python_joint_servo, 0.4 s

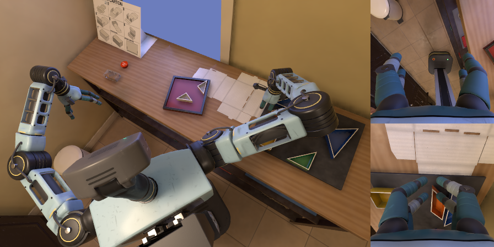R joints 35 128 -77 105 -63 52 -149, 205 -605 81, 1 1 -100, 52 -85 0, 16, tips 19 -16 131, 19 16 131, -19 16 131, -19 -16 131. L joints 97 25 -76 67 -91 108 -47, 559 149 269, 0 0 -100, 0 -100 0, 112, tips 19 66 131, 19 -66 131, -19 -66 131, -19 66 131. Torso joints 688. Base. Camera -87 -140 963, 43 -8 -90, -47 -87 -15
right.servo_j([0.618, 2.227, -1.337, 1.840, -1.103, 0.913, -2.598])
right.gripper.move(0.016)
right.move_thumb(0.019, -0.016, 0.131)
right.move_index(0.019, 0.016, 0.131)
right.move_middle(-0.019, 0.016, 0.131)
right.move_ring(-0.019, -0.016, 0.131)
left.servo_j([1.693, 0.434, -1.319, 1.174, -1.583, 1.893, -0.819])
left.gripper.move(0.112)
left.move_thumb(0.019, 0.066, 0.131)
left.move_index(0.019, -0.066, 0.131)
left.move_middle(-0.019, -0.066, 0.131)
left.move_ring(-0.019, 0.066, 0.131)
torso.move(0.688)
base.move(0.000, 0.000, 0.000)

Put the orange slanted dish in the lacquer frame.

right.servo_j([0.692, 2.282, -1.532, 1.758, -1.036, 0.869, -2.777])
left.servo_j([1.693, 0.433, -1.320, 1.172, -1.584, 1.892, -0.820])
